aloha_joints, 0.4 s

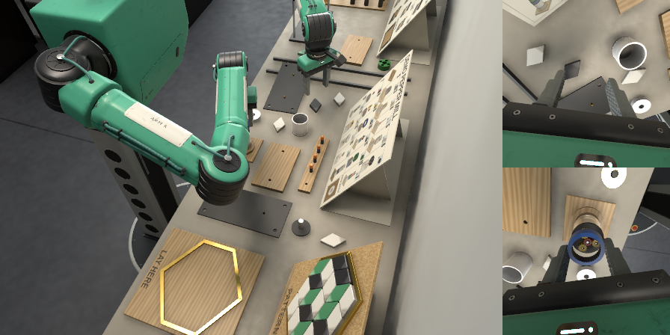R joints 72 10 -97 122 -111 91 3, 324 48 116, 0 0 -100, -94 -34 0, 50. L joints 73 55 -88 116 76 -84 22, 501 250 131, 0 0 -100, -64 -76 0, 59. Torso joints 773. Base. Camera 759 -744 975, -30 57 -77, 93 37 -10
[1.279, 0.954, -1.530, 2.032, 1.325, -1.467, 0.388, 0.54, 1.250, 0.179, -1.694, 2.133, -1.935, 1.590, 0.052, 0.45, 0.773, 0.000, 0.000, 0.000]

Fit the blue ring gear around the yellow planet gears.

[1.279, 0.954, -1.530, 2.032, 1.325, -1.467, 0.387, 0.54, 1.249, 0.185, -1.694, 2.135, -1.936, 1.590, 0.058, 0.37, 0.773, 0.000, 0.000, 0.000]
